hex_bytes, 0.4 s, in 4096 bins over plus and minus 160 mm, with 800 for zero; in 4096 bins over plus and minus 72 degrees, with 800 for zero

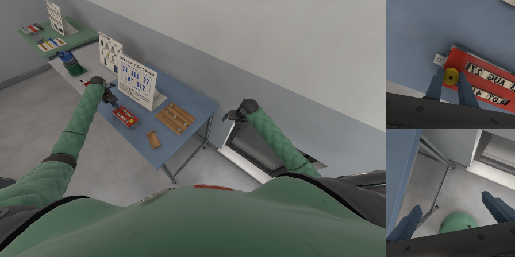R 256 691 481, -11 96 27, 99 13 -8, 110. L -579 737 648, 0 100 0, 88 0 -48, 25. Base. Camera 798, 0 85 52, 100 0 0

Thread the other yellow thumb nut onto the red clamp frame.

80080080080080080000080B7FA8747FD7FE8C6DA1800800800
